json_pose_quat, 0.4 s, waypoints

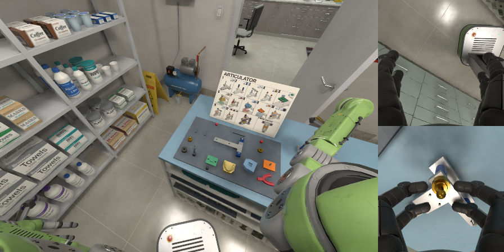R 368 -712 80, -6 -2 -100, 33 -94 0, 35, tips 19 -25 131, 18 25 131, -18 25 131, -18 -25 131. L 202 461 87, 0 0 -100, 0 -100 0, 126, tips 18 74 147, 18 -74 147, -18 -74 147, -18 74 147. Base. Head -10 50. Camera 108 -15 698, 63 -11 -77, -17 -98 0
{"right": {"position": [0.368, -0.712, 0.080], "rotation": [0.004, 0.985, 0.166, -0.033], "gripper": 0.035, "thumb": [0.019, -0.025, 0.131], "index": [0.018, 0.025, 0.131], "middle": [-0.018, 0.025, 0.131], "ring": [-0.018, -0.025, 0.131]}, "left": {"position": [0.202, 0.461, 0.087], "rotation": [0.000, -1.000, 0.000, 0.001], "gripper": 0.126, "thumb": [0.018, 0.074, 0.147], "index": [0.018, -0.074, 0.147], "middle": [-0.018, -0.074, 0.147], "ring": [-0.018, 0.074, 0.147]}, "base": [0.000, 0.000, 0.000], "head": [-0.174, 0.877]}

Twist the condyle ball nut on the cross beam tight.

{"right": {"position": [0.380, -0.708, 0.078], "rotation": [0.000, 0.986, 0.166, -0.011], "gripper": 0.034}}
